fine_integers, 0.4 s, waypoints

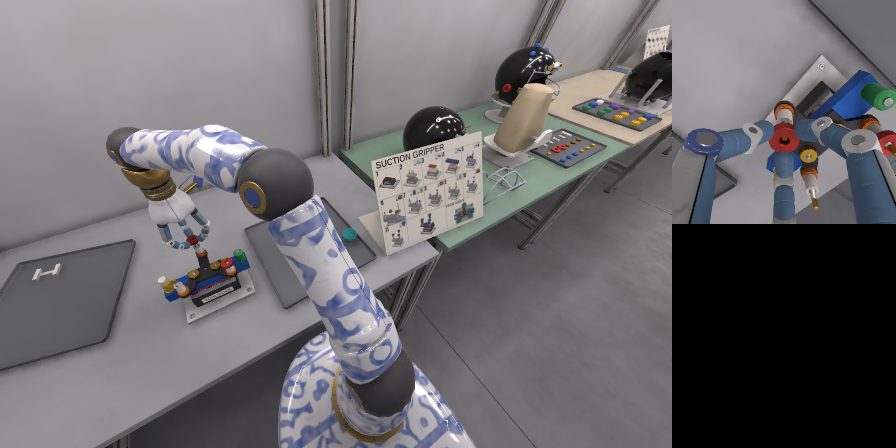R 546 225 168, 0 1 -100, -99 -17 0, 23, tips 0 -19 145, 17 10 146, -17 10 145. Base. Head -30 47. Camera 9 111 656, 59 -34 -73, -50 -87 0
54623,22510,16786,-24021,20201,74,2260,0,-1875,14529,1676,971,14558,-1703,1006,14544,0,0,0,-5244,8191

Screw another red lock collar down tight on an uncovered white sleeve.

54642,22538,15796,-24019,20199,74,497,0,-1252,14318,770,553,14156,-739,642,14143,2,-1,0,-5241,8194
